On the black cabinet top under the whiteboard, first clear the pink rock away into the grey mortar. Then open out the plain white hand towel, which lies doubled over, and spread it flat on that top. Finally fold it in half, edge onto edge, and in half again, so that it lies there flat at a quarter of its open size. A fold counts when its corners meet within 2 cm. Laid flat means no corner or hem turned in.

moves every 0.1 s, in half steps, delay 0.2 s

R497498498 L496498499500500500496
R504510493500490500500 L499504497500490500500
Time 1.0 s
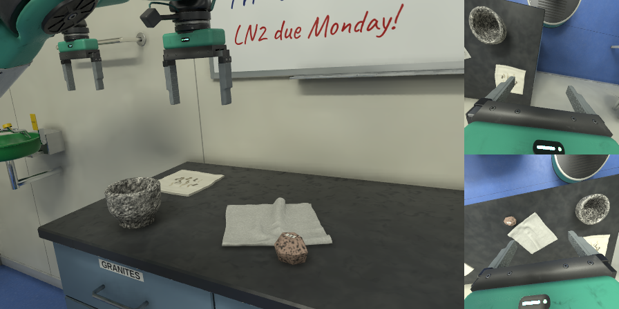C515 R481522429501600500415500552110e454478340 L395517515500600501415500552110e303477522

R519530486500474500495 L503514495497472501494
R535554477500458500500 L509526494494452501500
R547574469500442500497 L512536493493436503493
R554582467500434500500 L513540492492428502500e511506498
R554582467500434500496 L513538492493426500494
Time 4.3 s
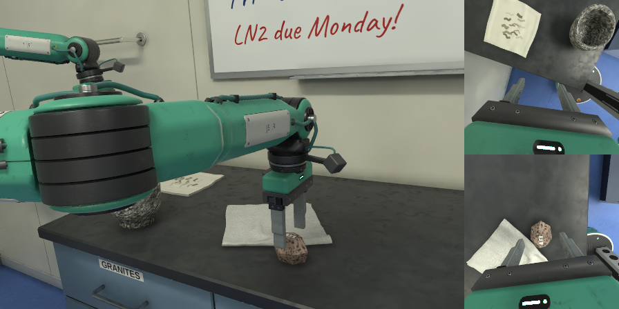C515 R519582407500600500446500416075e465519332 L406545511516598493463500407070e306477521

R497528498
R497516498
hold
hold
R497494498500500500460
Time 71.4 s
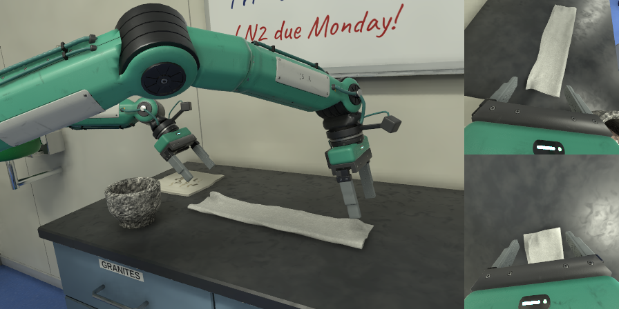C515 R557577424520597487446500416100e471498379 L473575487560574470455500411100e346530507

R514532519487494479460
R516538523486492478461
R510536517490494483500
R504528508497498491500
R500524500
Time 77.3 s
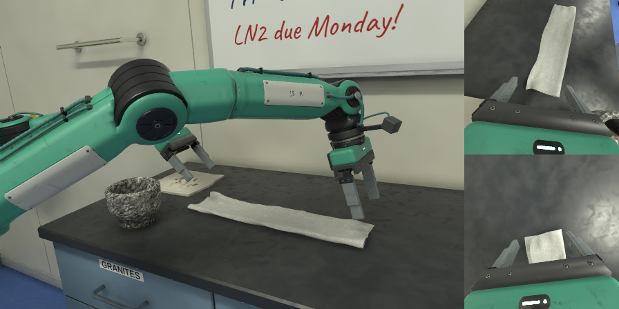C515 R559578423523596485444500417100e465514386 L473574487560574470455500411100e347544504

R495526497512500518465 L472428520506500509500
R498532496514500522462 L458418527507500512500
R496532495514500522500 L438420535507500514500
R493530496514500519493 L421440541507502514500
R494526498509500511500 L409452545507502512500
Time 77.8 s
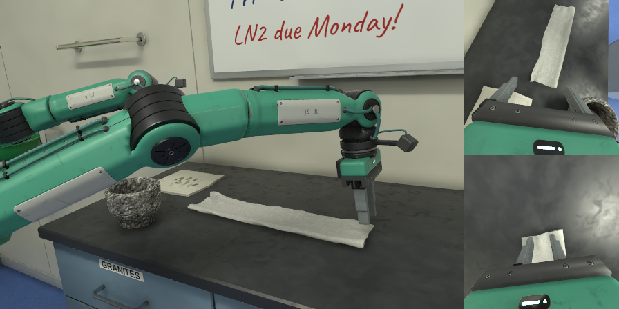C515 R559585423508599494445499417030e469524387 L465558492553580474456500410100e345534503

R496524499504500505500 L405462544505500511500
R494522498 L401466546505500511500
R494520498500500500473 L402470545505500513500
R496512499 L403470543505500513500
L402468545507500512500
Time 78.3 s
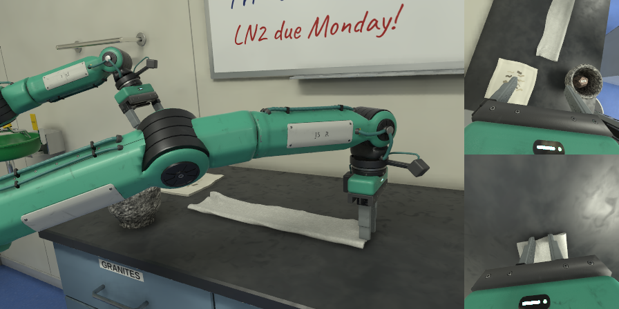C515 R559592423500600500445500417027e472533388 L443547504545587478455500411100e328524515

L404468546507500512500
L404470546504502512500
L404470546504502512500e439480519
L406470545507500512500
L423474535505500511500
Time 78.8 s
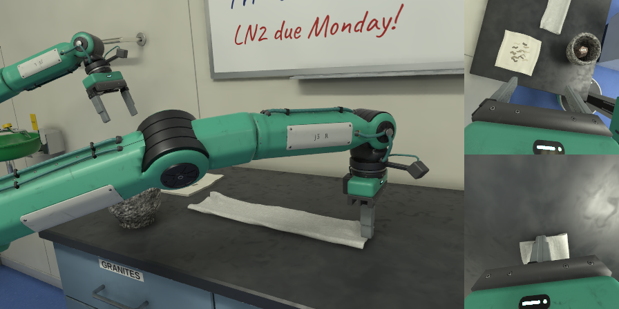C515 R559593423500600500445500417000e472534389 L414538517534593483455500411100e309518524

L444480525503500507500
L471490514502500504500
L489496505
L498500499
hold
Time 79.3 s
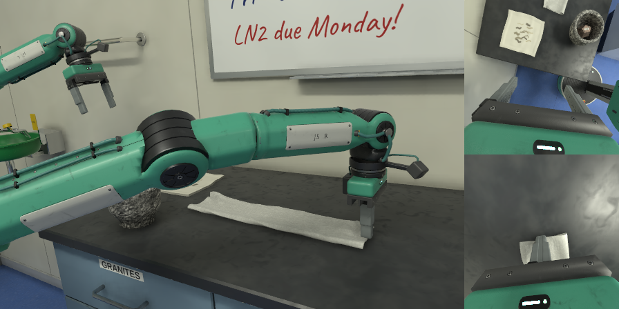C515 R559593423500600500445500417000e472534389 L399533525528595486455500411100e297514527

hold
hold
L498500499
hold
L500500500
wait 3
R497502498500500500510
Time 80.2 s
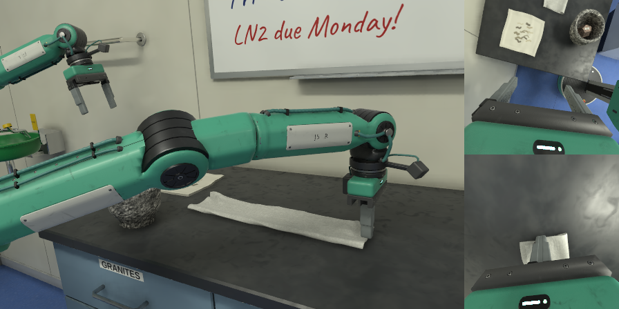C515 R559593423500600500445500417000e472534389 L399533525528595486455500411100e297514527

R497500498500500500522
hold
hold
hold
R497498498498502499509
R496492499
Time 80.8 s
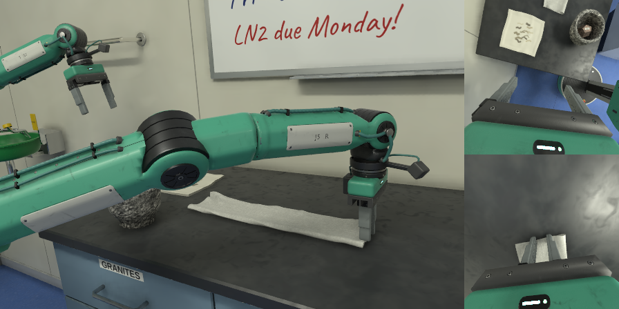C515 R559593423500600500445500417022e472534389 L399533525528595486455500411100e297514527

R492484502500500500508
R491480503
R490480500
R493486500
hold
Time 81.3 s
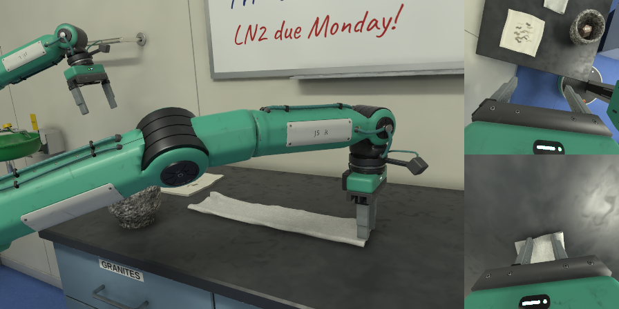C515 R558591423500600500444500417038e472532388 L399533525528595486455500411100e297514527

hold
hold
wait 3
R494498498
hold
hold
